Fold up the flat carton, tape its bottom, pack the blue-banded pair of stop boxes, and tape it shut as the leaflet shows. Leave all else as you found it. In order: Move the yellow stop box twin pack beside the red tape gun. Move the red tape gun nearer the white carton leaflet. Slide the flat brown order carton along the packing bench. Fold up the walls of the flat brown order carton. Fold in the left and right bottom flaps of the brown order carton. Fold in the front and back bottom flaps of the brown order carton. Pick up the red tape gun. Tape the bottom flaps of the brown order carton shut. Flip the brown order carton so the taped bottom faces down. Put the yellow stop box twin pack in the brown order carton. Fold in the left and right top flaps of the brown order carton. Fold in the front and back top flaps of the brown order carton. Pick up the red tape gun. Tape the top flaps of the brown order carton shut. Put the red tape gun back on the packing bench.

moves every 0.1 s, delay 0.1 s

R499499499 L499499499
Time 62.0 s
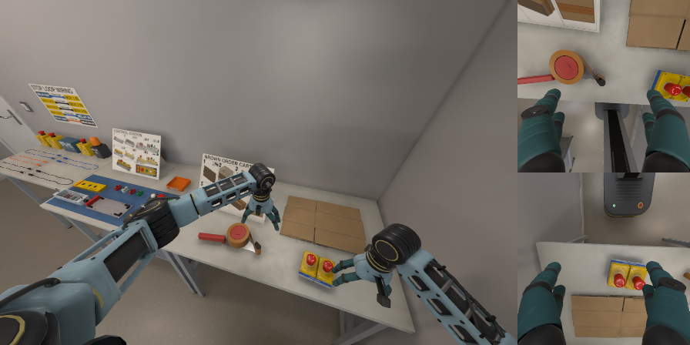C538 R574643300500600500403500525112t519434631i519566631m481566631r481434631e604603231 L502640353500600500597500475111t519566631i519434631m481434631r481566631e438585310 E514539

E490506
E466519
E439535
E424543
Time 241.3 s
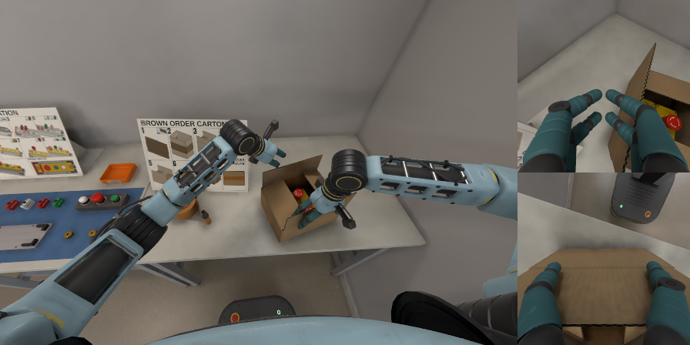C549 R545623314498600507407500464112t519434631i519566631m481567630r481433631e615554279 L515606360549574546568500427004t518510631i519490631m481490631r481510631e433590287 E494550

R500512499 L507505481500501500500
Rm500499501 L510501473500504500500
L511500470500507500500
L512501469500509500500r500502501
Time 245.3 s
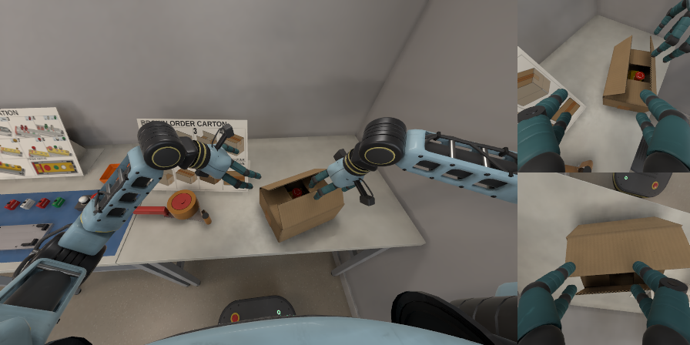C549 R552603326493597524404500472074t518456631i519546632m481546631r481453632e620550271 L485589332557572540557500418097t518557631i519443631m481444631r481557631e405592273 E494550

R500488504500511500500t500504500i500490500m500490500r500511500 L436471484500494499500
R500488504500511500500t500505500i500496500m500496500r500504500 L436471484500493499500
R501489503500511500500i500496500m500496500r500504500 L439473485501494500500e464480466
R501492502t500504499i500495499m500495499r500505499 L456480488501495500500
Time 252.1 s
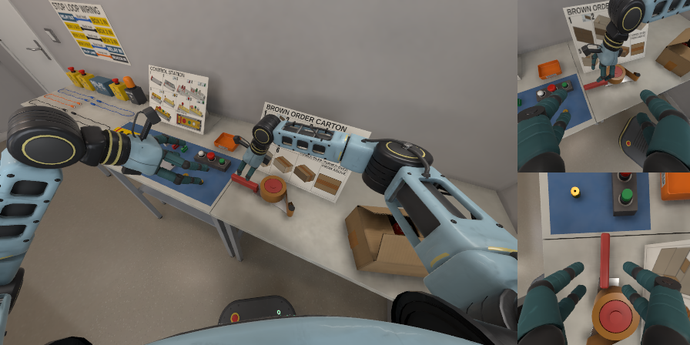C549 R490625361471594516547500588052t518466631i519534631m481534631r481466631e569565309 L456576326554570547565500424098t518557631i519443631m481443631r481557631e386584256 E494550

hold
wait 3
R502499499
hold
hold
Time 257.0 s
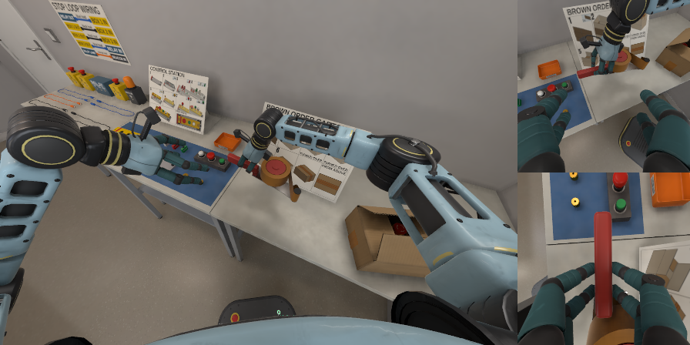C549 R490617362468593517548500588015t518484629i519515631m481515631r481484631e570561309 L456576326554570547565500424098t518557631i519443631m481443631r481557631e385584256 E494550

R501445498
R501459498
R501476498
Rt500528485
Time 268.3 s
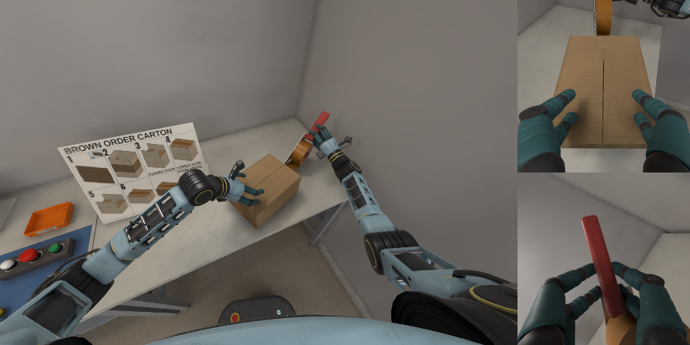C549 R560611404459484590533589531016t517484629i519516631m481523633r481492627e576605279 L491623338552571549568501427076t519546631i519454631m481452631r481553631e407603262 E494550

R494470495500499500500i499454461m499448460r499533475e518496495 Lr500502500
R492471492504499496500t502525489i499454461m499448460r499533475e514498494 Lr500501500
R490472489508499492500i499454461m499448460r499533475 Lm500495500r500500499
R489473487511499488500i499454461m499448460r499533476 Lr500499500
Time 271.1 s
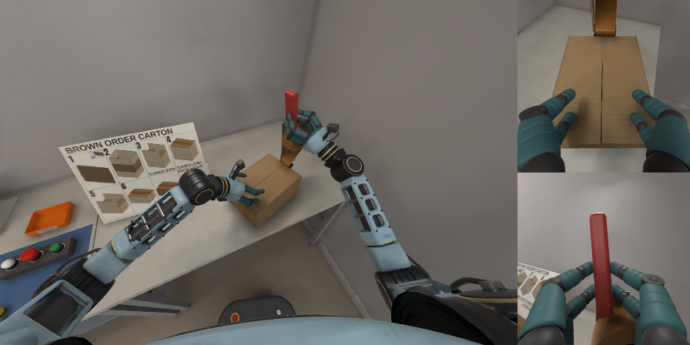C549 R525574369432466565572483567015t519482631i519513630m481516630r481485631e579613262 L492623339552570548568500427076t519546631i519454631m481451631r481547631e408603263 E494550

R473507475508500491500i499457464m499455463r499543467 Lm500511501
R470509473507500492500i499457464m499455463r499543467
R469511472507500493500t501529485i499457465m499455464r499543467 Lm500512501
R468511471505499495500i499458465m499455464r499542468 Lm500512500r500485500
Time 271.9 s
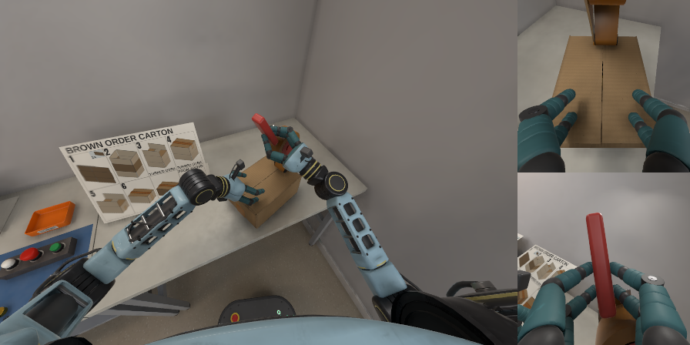C549 R507578352426468560568461562015t519482631i519513630m481518631r481487630e576616252 L492623339552570549568500427076t519546631i519454631m481453631r481545631e408603263 E494550

R482505484i499458465m499453462r499540469 L489494508502502497500m500512501
Ri499458465m499453463r499540470 L480490516505503493500
R496504498497499502500i499458465m499453463r499540470 L471490523509505489500m500507500r500494500e476488491
Ri499458465m499453462r499540470 L465493528512507486500m500496500r500508500
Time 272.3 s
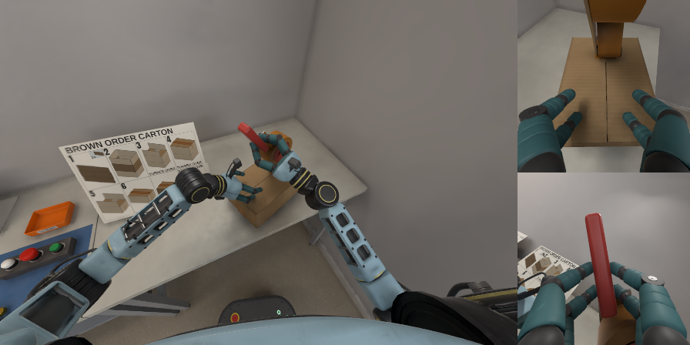C549 R500578345426468559567459561015t519482631i519513630m481518631r481487630e576617248 L488621342556567549566499425076t519546631i519454631m481463632r481534632e404601261 E494550

Ri499458465m499453462r499540470 L461496530513507485500m500491500r500512500
Ri499458465m499453462r499540470 L461499530513507485500m500491500r500512499
Ri499458465m499453462r499540470 L464503528512505486500m500494500
Ri499458465m499453462r499540470 L472508522510504489500
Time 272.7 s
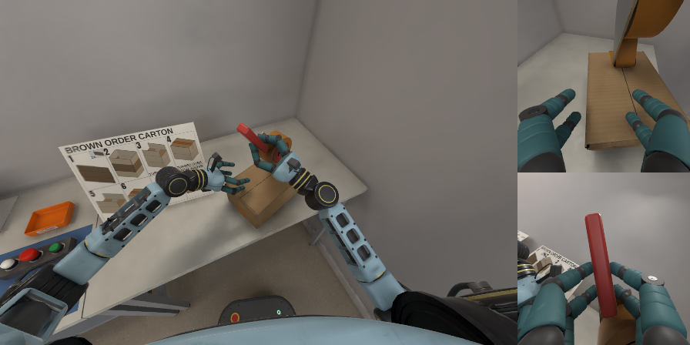C549 R500578345426468559567459562015t519482631i519513630m481518631r481487630e576617248 L479620350568552551560499420076t519546631i519454631m481457632r481543632e398598259 E494550

Ri499458466m499453463r499540471 L482515514
Ri499458466m499453463r499540471 L492516506
Ri499458466m499453463r499540471 L498512502m500499499
Ri499458465m499453462r499540470
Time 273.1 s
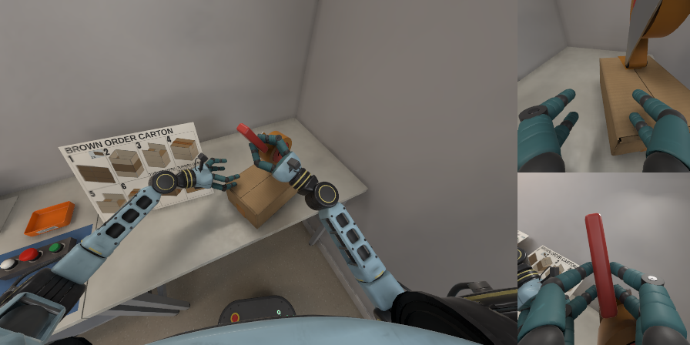C549 R500578345426468559567459562015t519482631i519513630m481518631r481487630e576617248 L472622356575541552557499418076t519546631i519454631m481455632r481547631e399599258 E494550

Ri499458465m499453462r499540470
Ri499458465m499453462r499540470
Ri499458466m499453463r499540471
R499503499i499458466m499453463r499540471 Lr500498501
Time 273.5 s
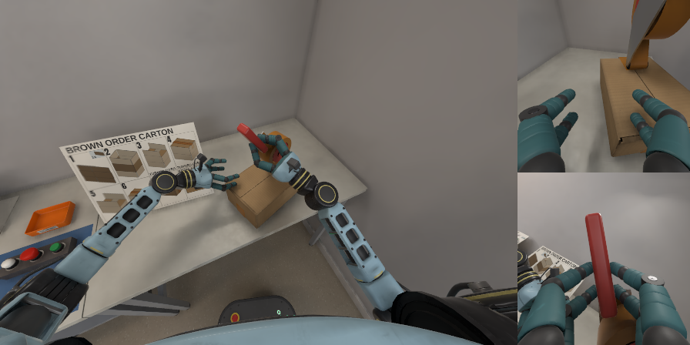C549 R500578345426468559567459562015t519482631i519513630m481518631r481487630e575617248 L471623357576540552558498418076t519546631i519454631m481454631r481548630e399600258 E494550

R489504490497500501500i499458466m499453463r499540471
R477504479i499458466m499453463r499540471
R467505470498500501500i499458466m499453463r499539471 Lr500497501
R462505465499500501500i499458466m499453463r499539471
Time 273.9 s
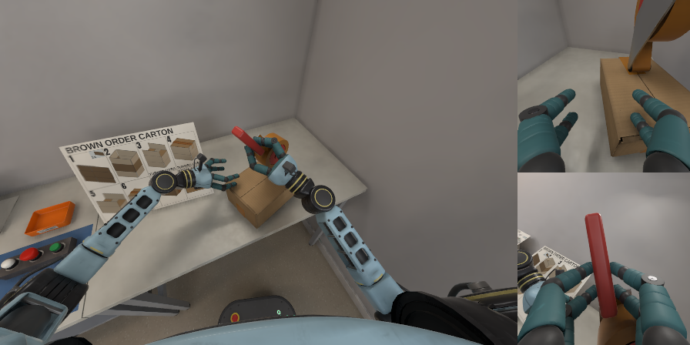C549 R496579341426469559567458562015t519482631i519513630m481519631r481487630e576617248 L471623356576540552558497418076t519546631i519454631m481454631r481548631e399600258 E494550

R461505463i499458466m499453462r499539471e490503484
R461505463498499500500i499458466m499453462r499539471e483504480 Lr500497501
R461505463498499500500t501530484i499458466m499453462r499539471e474504474
R460505463498499500500i499458466m499453462r499539471e467504469 Lr500496501
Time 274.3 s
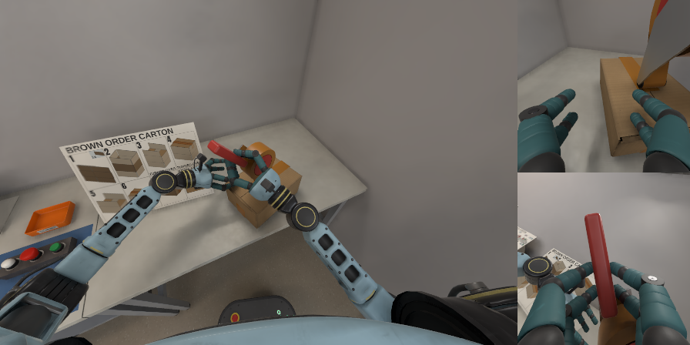C549 R483579330425469559566456560015t518482631i519513630m481519631r481488630e573618243 L471623357576540552558497418076t519546631i519454631m481454631r481547631e399600258 E494550

R460504463499499501500i499458466m499452462r499539471e466502467
R461504464499499500500i499458466m499452462r499539471e468499468
R463505466501499497500i499458466m499452462r499539471e473497472
R466505469504499494500i499458466m499452462r499539471e478497477 Lr500496501
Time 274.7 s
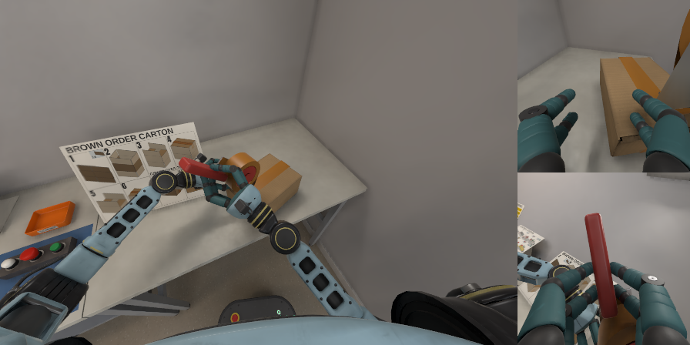C549 R471580318425469558565453559015t518482630i519513630m481519631r481487630e563619234 L471623357576540552558497418076t519546631i519454631m481454631r481547631e399600258 E494550

R470506472508499490500i499458466m499453462r499539471e482497482
R473506475511499488500t501529485i499458466m499453462r499539471e485497485
R476508478512499487500i499458466m499456463r499544467e491498491 Lr500495501
R479513480512500487500t499530484i499459468m499458466r499546466 L501507499502500503500
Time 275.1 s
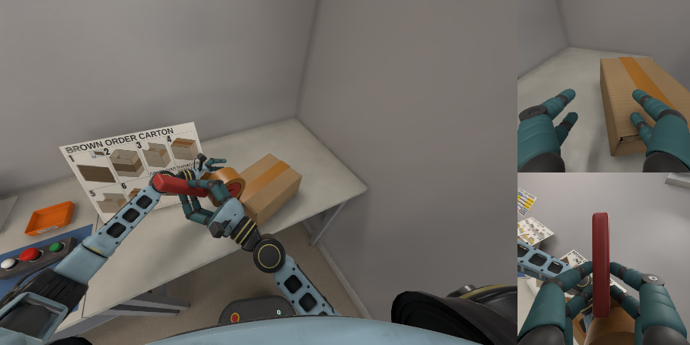C549 R461582309421472555559441555015t520482631i519512629m481513629r481483631e557618227 L471623356576540552558497418076t519546631i519454631m481454631r481548631e399600258 E494550

R482518482511500488500i499459468m499458466r499546465
R485522484510500489500 Lr500494501
R488524488509499490500
R492526492509499491500i499460468m499458466r499546465
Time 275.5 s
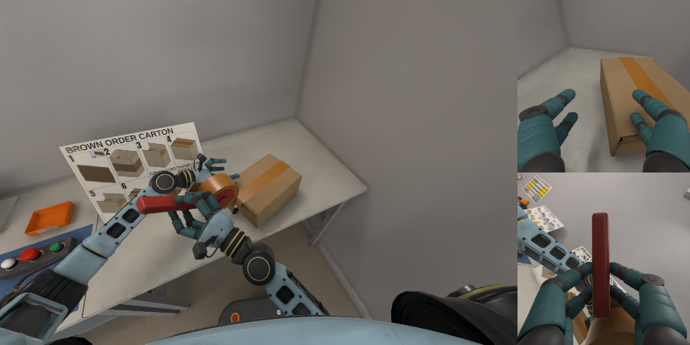C549 R455588303418476552551428547015t519482631i519512629m481514629r481483631e557617227 L471623356576539552558497418076t519546631i519454631m481454631r481547631e399600258 E494550

R496527497508499492500 Lr500494501
R501526500508500492500
R502523500510500489500i499460469m499458467r499546465 Lr500493501
R502519499513500486500
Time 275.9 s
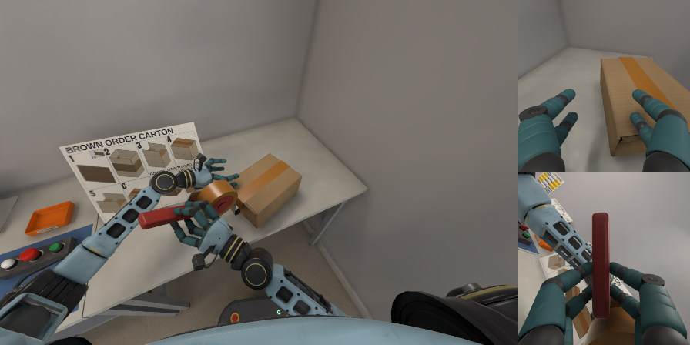C549 R453596302416479550544420541015t519481631i519512629m481514629r481483631e563619233 L471623356576539552558497418076t519546631i519454631m481454631r481547631e399600258 E494550

R500516497515500484500
R500514496515500483500
R500515496514500485500t500531483i499460469m499460468r499547464
R501516498512500487500 Lr500493501
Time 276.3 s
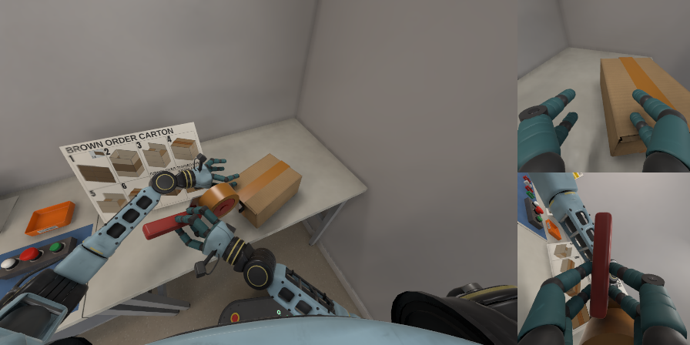C549 R453602300413485547531409528015t519481631i519512629m481511629r481480632e565618234 L471623356576539552558497418076t519546631i519454631m481454631r481547631e399600258 E494550

R502520500509500490500i499461471m499463470r499550462
R503519502i499461472m499464472r499551462 Lr500492500
R503506502i499461472m499465473r499551461
R503490503
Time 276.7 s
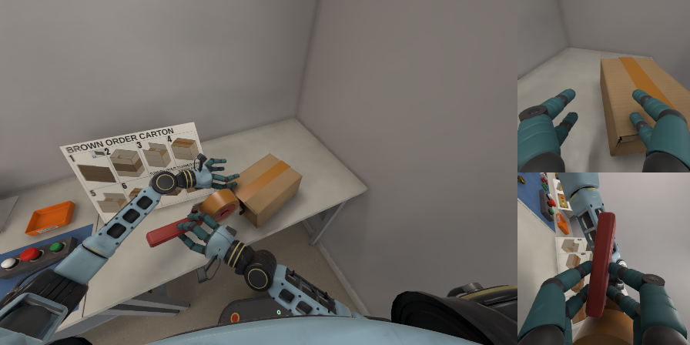C549 R453608299412489546523405522015t520481631i519512628m481509628r481478633e567618236 L472623357576539552558497419076t519546631i519454631m481454631r481547631e400600258 E494550

R502477503
R502471503i499462472m499466474r499552460
R502469502
R503469503502501499500
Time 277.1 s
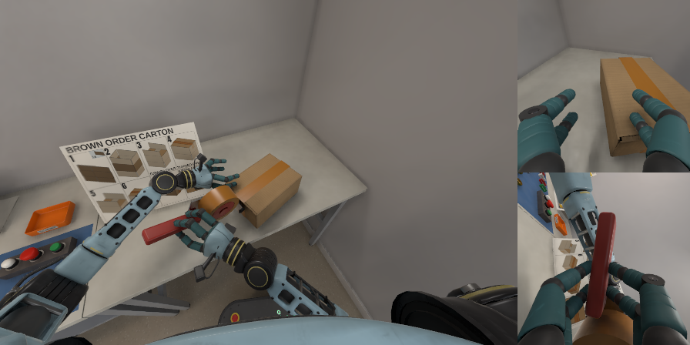C549 R452601299412490546523405522015t520481631i519512628m481509628r481478633e564618232 L472623356576539552558497419076t519546631i519454631m481454631r481547631e399600258 E494550

R504471505498501503500t498532482i499462473m499467475e481497483
R505475508493501508500
R504478509488500513500
R505479510486500515500 L501507500
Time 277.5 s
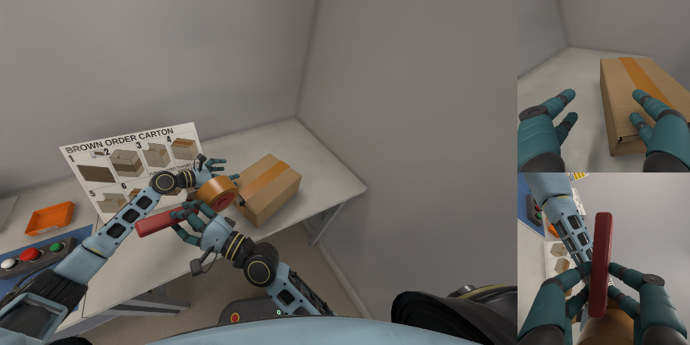C549 R453593300413487547528408526015t519481631i519511628m481510628r481480632e558617227 L471623356576539552558497418076t519546631i519454631m481454631r481547631e399600258 E494550

R510475514485500516500 Lr500492501
R517468519485501517500i500463474m500465474r500550460
R525460526484501517500
R532455532484500518500
